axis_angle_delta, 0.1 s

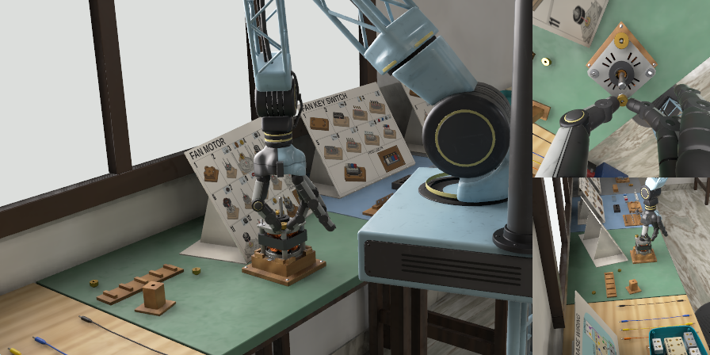R 505 -222 935, 0 1 -100, -90 -43 0, 9, tips 0 -14 176, 30 96 176, 0 18 176, -30 103 174. Base. Camera -184 1257 1524, 42 -86 -29, -90 -42 -6

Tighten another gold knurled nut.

position: 0.1 -0.6 0.0; rotation: -0.02 0.00 -1.00 23.6; gripper: 0.0; thumb: 0.0 1.1 -0.4; index: 0.0 0.0 0.0; middle: 0.0 -0.9 -0.3; ring: 0.0 0.5 -0.3
base: 0.0 0.0 0.0
